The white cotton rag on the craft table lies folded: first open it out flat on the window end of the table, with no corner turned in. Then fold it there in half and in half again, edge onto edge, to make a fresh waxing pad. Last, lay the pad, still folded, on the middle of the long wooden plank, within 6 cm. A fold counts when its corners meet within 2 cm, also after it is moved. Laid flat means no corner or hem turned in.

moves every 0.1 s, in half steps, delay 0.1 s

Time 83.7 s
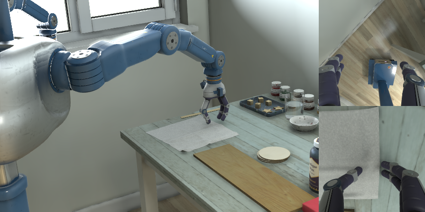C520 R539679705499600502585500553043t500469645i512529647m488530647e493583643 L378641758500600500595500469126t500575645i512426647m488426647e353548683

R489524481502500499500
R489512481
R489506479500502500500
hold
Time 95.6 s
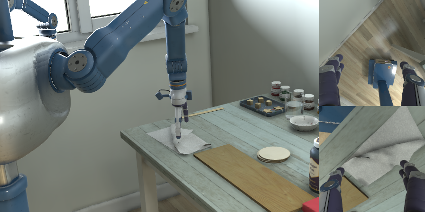C520 R505671669500600500517500599126t500427646i512571647m488571647e499547616 L378641758500600500595500469126t500575645i512426647m488426647e353548683

R512498502500540500500t500510500i500490500m500489500
R512500503500546500500t500508500i500489500m500488500
R512500502500548500500t500506500i500489500m500488500
R510498502500546500500t500506500i500490500m500488500
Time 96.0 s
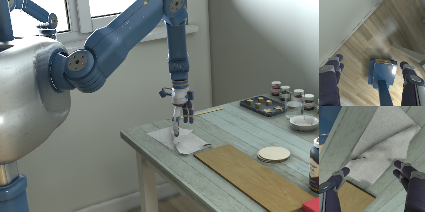C520 R507671671500600500543500590099t500440646i512557647m488556647e498548618 L378641758500600500595500469126t500575645i512426647m488426647e353548683

R510500502501546502500t500507500i500489500m500488500
R512502502501548502500t500508500i500489500m500488500
R512504502498548501500t500509500i500489500m500488500
R510506502498548501500t500509500i500488500m500488500
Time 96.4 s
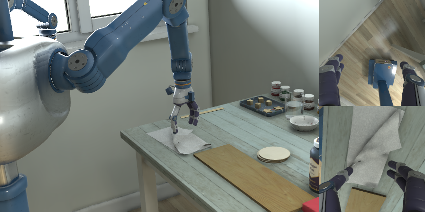C520 R509672674499600501571500570077t500448646i512543647m488541647e498549620 L378641758500600500595500469126t500575645i512426647m488426647e353548683

R506508499500546500500t500509500i500488500m500488500
R508508499500546500500t500509500i500488500m500488500
R507510497498546501500t500511500i500487500m500488500
R507512497498546501500t500512500i500487500m500488500
